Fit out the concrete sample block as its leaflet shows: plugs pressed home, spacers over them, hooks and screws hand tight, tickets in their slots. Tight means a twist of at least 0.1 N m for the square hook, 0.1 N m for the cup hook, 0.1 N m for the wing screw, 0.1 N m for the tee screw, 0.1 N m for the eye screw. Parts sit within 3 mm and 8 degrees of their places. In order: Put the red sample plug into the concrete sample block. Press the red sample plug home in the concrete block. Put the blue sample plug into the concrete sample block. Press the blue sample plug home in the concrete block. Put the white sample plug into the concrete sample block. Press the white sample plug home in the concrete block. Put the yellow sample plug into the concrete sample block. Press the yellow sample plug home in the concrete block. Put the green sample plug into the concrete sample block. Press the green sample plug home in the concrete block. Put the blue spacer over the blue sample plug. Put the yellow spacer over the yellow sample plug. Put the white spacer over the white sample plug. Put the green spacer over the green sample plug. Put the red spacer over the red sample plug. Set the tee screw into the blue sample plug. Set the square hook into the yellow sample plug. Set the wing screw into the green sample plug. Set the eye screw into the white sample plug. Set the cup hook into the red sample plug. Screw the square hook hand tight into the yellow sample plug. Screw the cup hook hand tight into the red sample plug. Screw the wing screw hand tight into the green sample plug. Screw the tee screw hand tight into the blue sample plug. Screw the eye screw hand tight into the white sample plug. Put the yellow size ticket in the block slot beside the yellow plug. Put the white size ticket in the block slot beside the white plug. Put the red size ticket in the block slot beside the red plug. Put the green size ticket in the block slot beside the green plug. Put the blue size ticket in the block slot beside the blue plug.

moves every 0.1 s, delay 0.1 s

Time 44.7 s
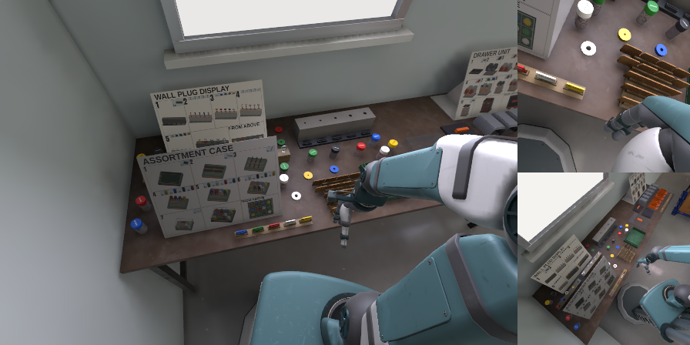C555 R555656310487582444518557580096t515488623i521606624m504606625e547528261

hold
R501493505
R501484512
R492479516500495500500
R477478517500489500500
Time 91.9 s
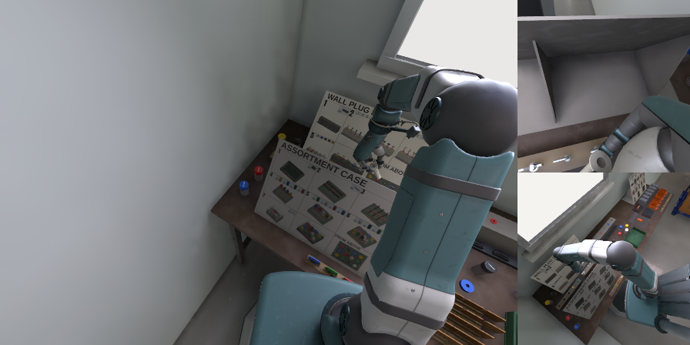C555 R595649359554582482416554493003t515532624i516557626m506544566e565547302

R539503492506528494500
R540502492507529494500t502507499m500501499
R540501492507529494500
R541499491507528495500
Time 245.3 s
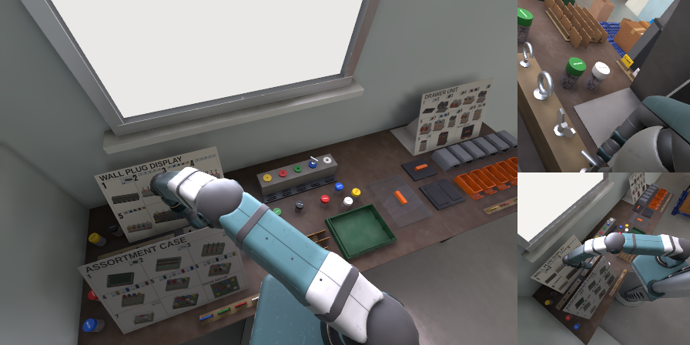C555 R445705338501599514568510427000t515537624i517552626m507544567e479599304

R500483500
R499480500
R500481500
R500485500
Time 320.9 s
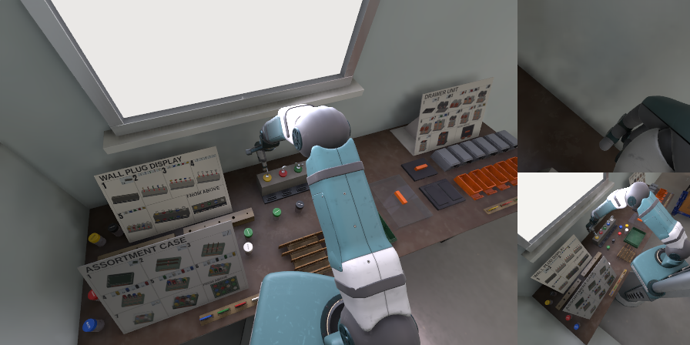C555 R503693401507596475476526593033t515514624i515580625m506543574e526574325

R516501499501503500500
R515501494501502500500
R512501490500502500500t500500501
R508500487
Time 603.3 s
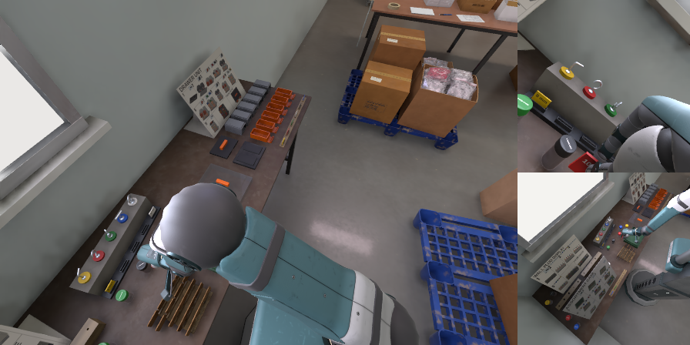C555 R409691300478597509409476535000t515541624i516555625m507544567e479566277

R453514502502497506500
R454519503502498506500
R455522504502498506500
R458522504502498506500
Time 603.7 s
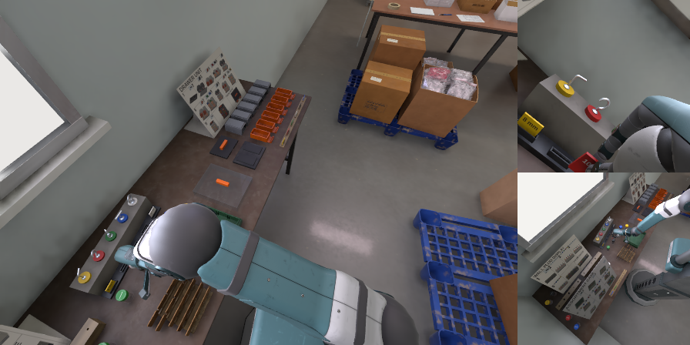C555 R388699302470595510410468531000t515541624i516555625m507544567e471581278

R463520503502498506500
R476519501
R490517500
R498510500
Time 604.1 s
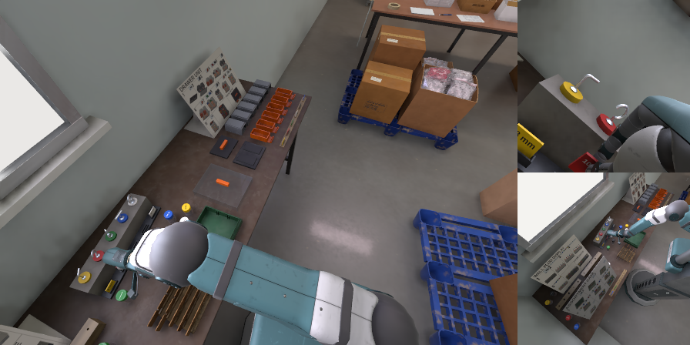C555 R377707303466593512411464529000t515541624i516555625m507544567e466594278

R501503500
hold
hold
R499504501
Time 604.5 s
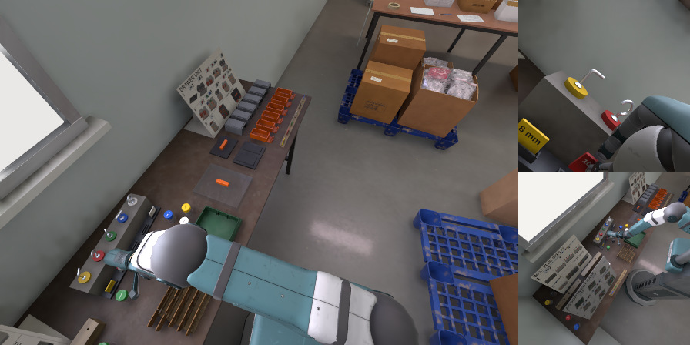C555 R377708303465593512412463529000t515541624i516555625m507544567e466595278

R498508502
R499509502
R500507501
R499505500500500501500
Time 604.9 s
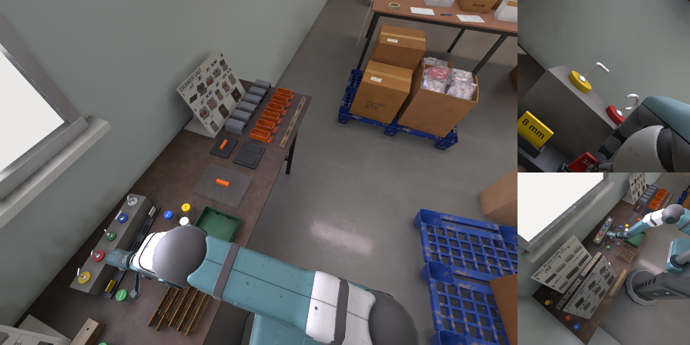C555 R376712304465593512412463529000t515541624i516555625m507544567e466598278

R499505500
R498505500
R497506500
hold
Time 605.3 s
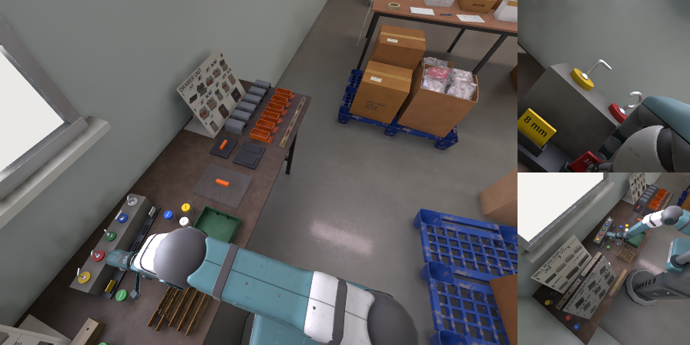C555 R375713304464593512412462529000t515541624i516555625m507544567e465601278

hold
Rt502504499m500500499
hold
R500501500
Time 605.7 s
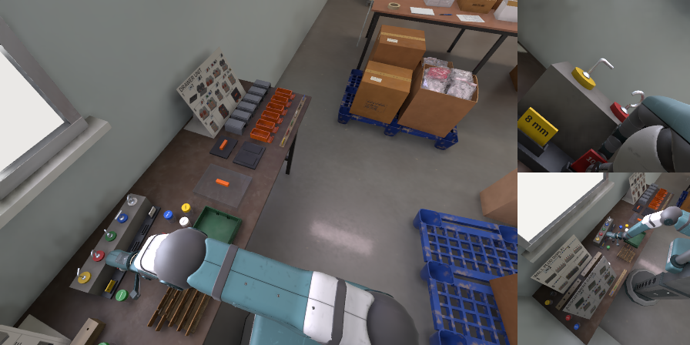C555 R375713304464593512412462529000t515541624i516555625m507544567e465601278

R501497500
R503492500
R504489500
R504490499
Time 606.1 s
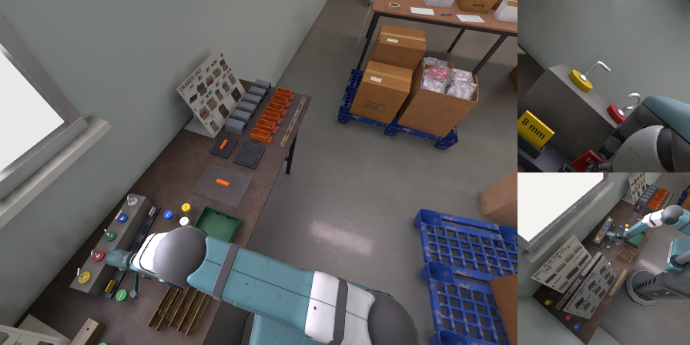C555 R376711304464593512412462529000t516540625i516555625m507544567e466598278

R502493499
hold
hold
R499501499501499499500
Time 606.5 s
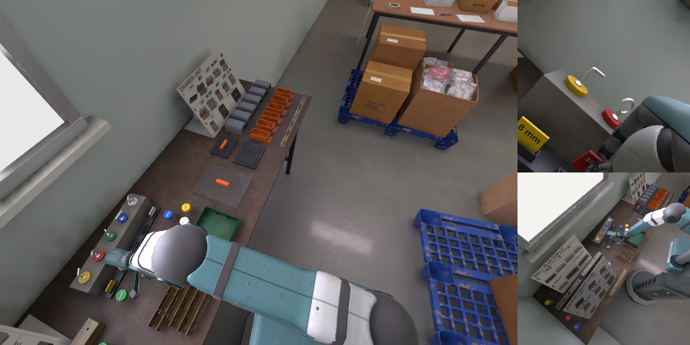C555 R376709304464593512412463529000t516540625i516555625m507544567e466596278

R499501499503498499500
R499501499
hold
hold
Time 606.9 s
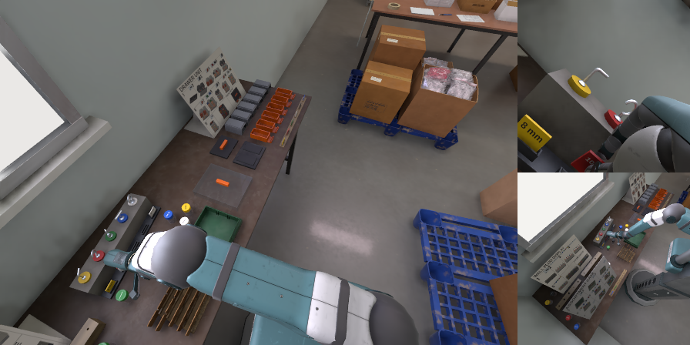C555 R376709303465593513411463526000t516540625i516555625m507544567e466597278

hold
R501505500
R501509499
R500509500
R500506500
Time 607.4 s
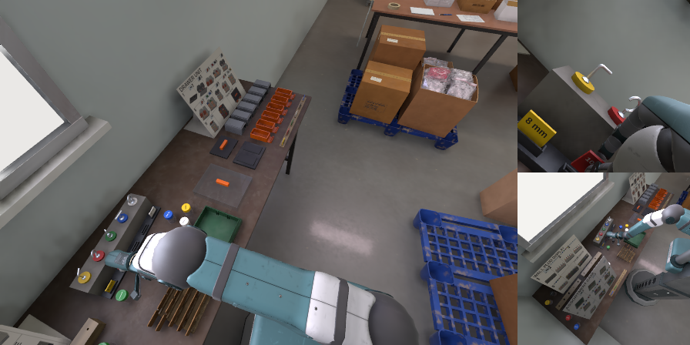C555 R376712303465593513411463526000t516540625i516555625m507544567e465599278

R500506500
R499505500
R497504501
R496504501
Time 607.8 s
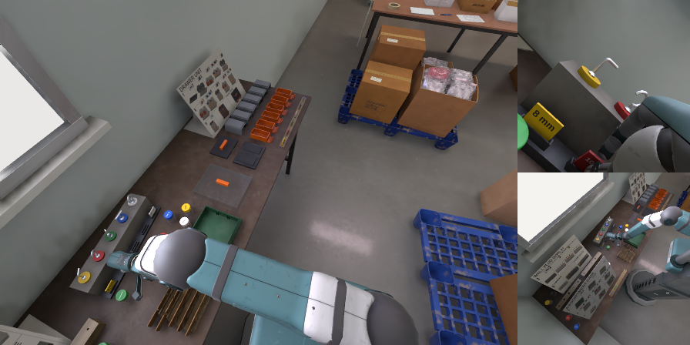C555 R376714303465593513411463526000t516540625i516555625m507544567e465602278

hold
hold
hold
Rt500503499i500498499
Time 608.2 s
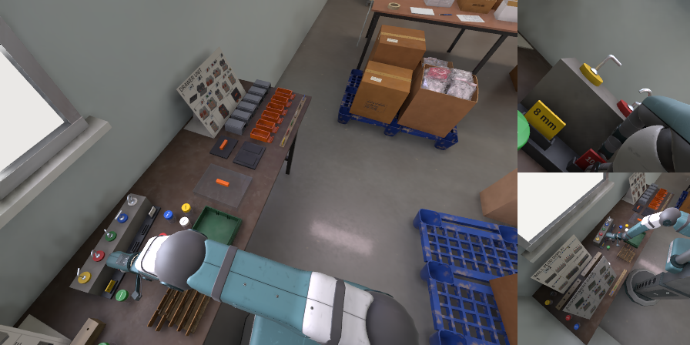C555 R375715304465593513411463526000t516540625i516555625m507544567e465603278

Rt500501500i500500501
Rt500498500i500502500
Rt500495500i500503499
Rt500491500i499507499m500500502
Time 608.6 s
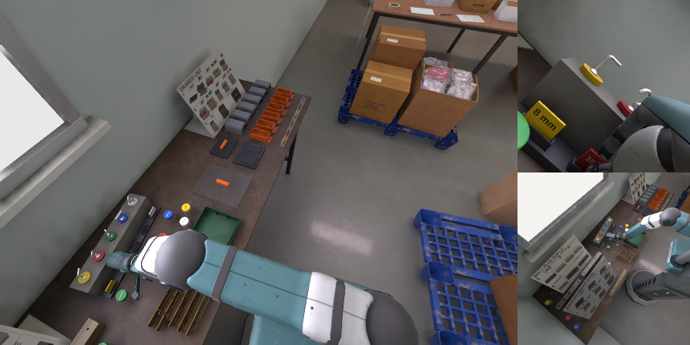C555 R375715304465593513411463526000t515539625i516556626m507544567e465603278

Rm500500505
Rt500496500i499503501m500500505
Rm499499504
R501495500i500499500m499500502
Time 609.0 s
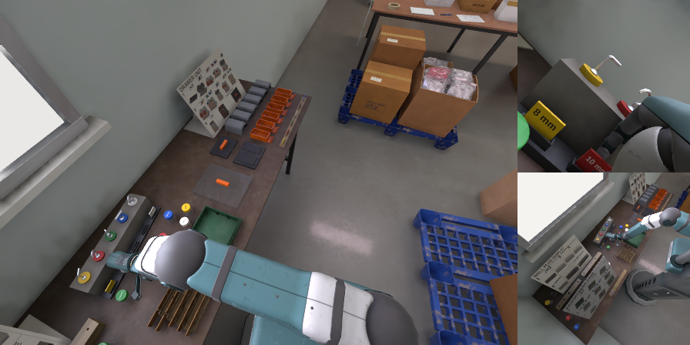C555 R375715304465593513411463526007t515531625i515563626m507544571e465603278

R502487499m500500502
R506479498500500499500
R513473497m500500501
R523473495499500497500
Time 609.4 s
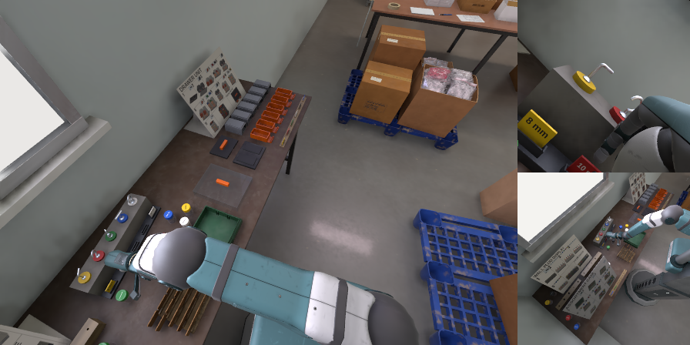C555 R377709303465593513411463526006t515531625i515562625m507543574e466593277

R533477492498500495500
R541480489497501493500
R544484488497501492500
R545487488497501492500
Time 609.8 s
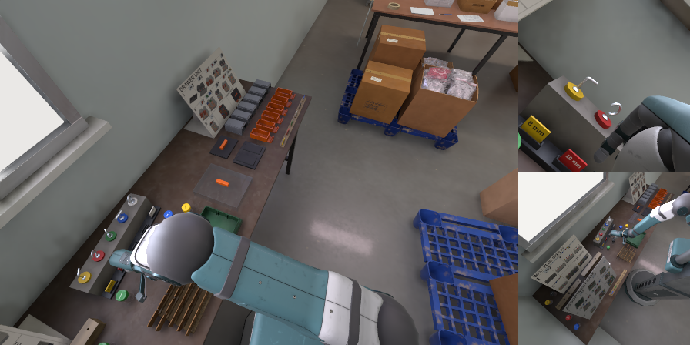C555 R392699299473596511409471528006t515531625i515562625m506543574e472576276

R546488488497501492500
R547491487497501492500
R547495486497501492500
R547499486497501492500
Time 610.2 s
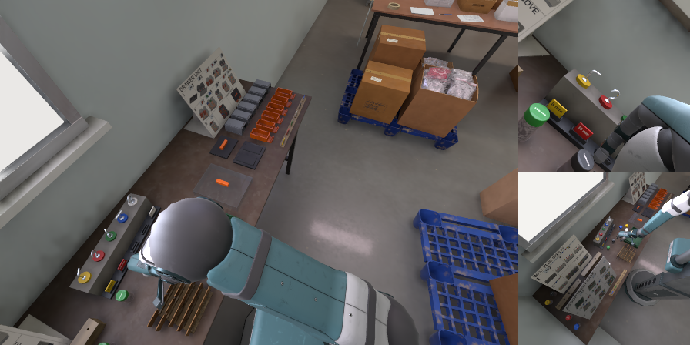C555 R412695293483598507406482530006t515531625i515562625m506543574e479564274

R546503486497501492500
R544506486497501492500
R542507487497501492500
R535506489498500493500
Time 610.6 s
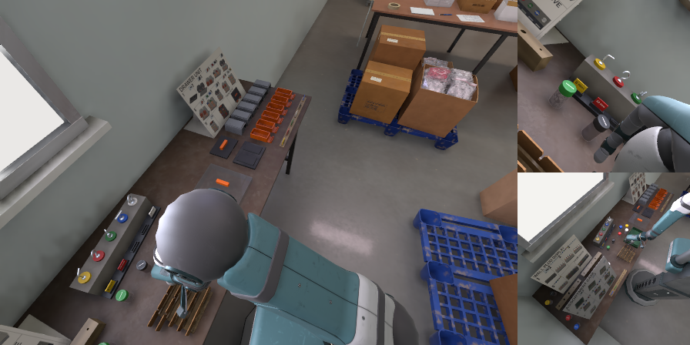C555 R432696287494600503405493532006t515531625i515562625m506543574e483559273

R526504492498500495500
R516503494
hold
hold
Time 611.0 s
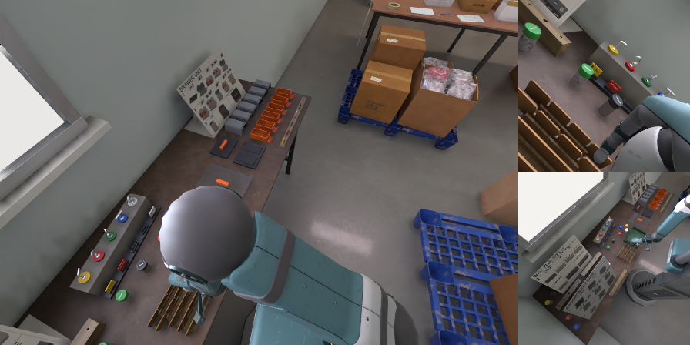C555 R442698283499600501405499532006t515531625i515562625m506543574e483558273

hold
B498500500
B492500501
B484500503
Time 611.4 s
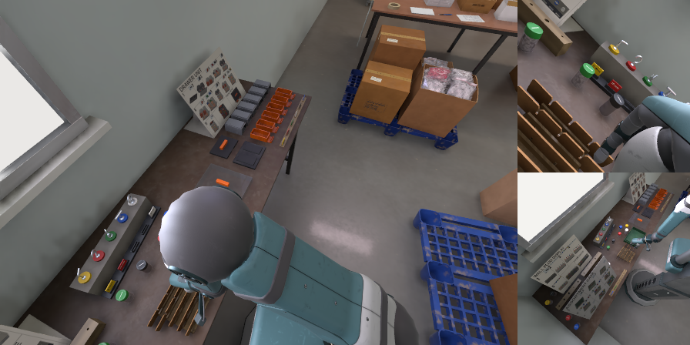C555 R442698283500600500405499532006t515531625i515562625m506543574e483558272

B475500505
B466500507
B459500509
B452499510
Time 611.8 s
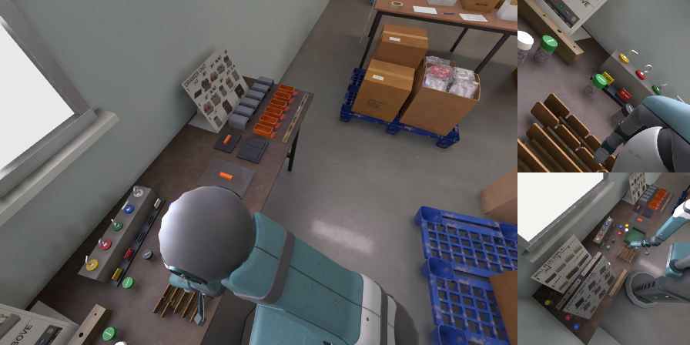C555 R442698283500600500405500532006t515531625i515562625m506543574e483558270

B446499511
B441499510
B437499511
B433499512
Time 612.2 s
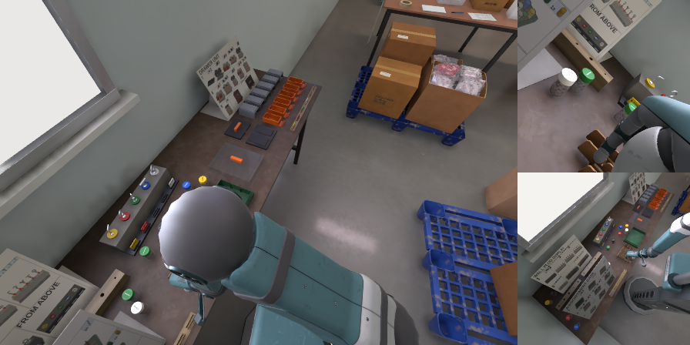C555 R442698283500600500405500532006t515531625i515562625m506543574e482558269

B431499513
B430499513
B430499513
B432499513
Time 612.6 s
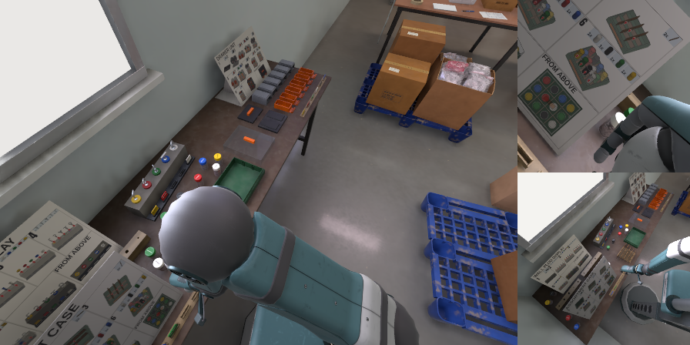C555 R442698283500600500405500532006t515531625i515562625m506543574e482558269

B435499513
B437499512
B442499510
B448500509
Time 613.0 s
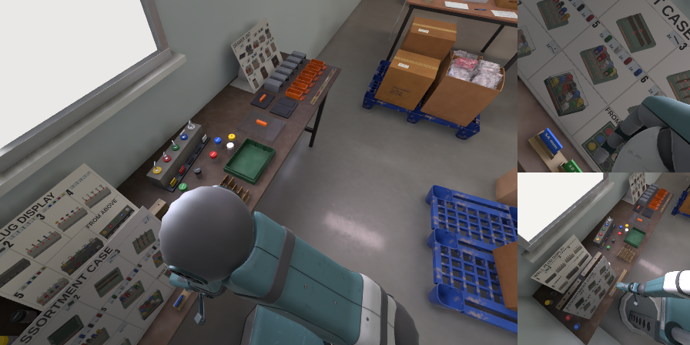C555 R442698284500600501405500532006t515531625i515562625m506543574e483558270

B454500508
B461500508
B469500507
B478500505
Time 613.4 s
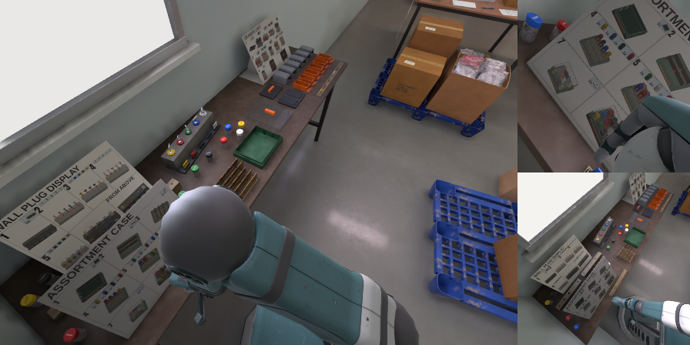C555 R442698284500600501405499532006t515531625i515562625m506543574e483558272

B486500503
hold
hold
hold
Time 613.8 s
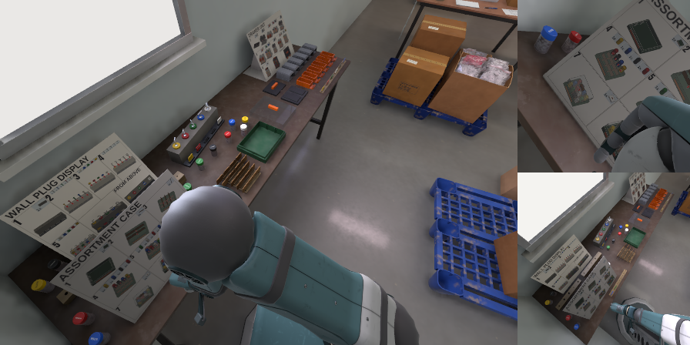C555 R442698284500600501405499532006t515531625i515562625m506543574e484558274

hold
hold
hold
hold
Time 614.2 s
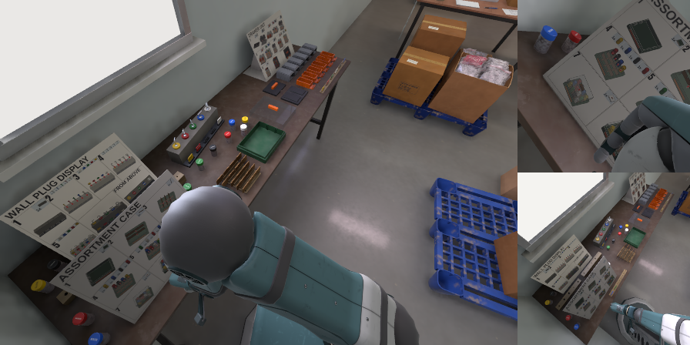C555 R442698283500600500405499532006t515531625i515562625m506543574e483558273

R502501509500502501500t500498500i500503500
R503503519500505501500
R505504531501508502500
R507504541501510503500
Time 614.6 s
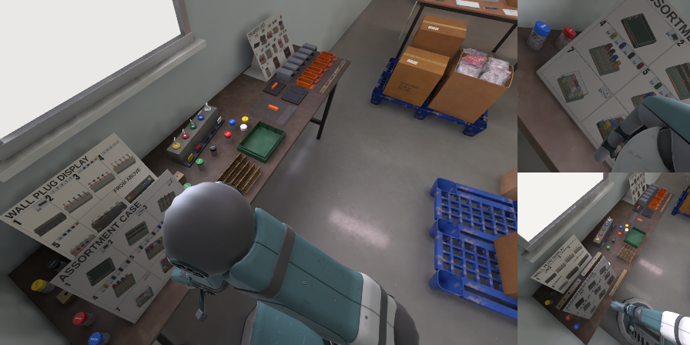C555 R443699289499600501407498537009t515530625i516564625m506543574e484560278

R508505545502511503500
R509506546502511503500
R509505547502511503500
R508506546502511503500
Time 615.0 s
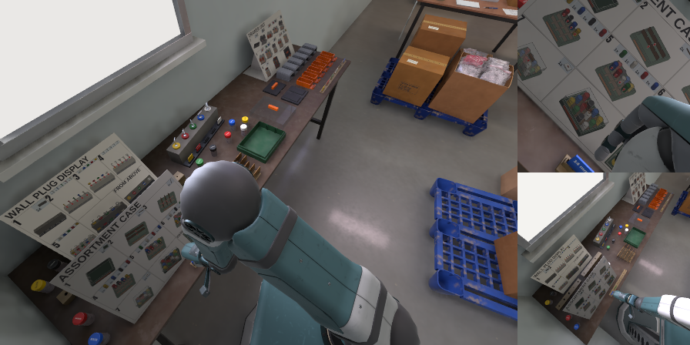C555 R446701308494600504415493552009t515529625i516564625m506543574e487563289

R507511537502508502500
R505517525501505501500
R503518513501503501500
R502516505
